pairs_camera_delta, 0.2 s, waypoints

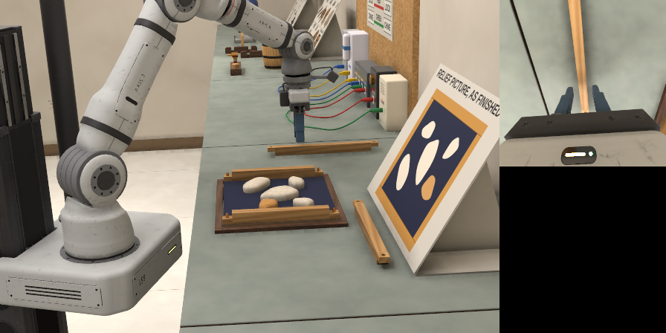R 124 -79 1876, 5 95 29, 2 29 -96, 36. Camera 533, -5 -95 -30

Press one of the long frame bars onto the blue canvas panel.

position x=+0 y=+2 z=+0
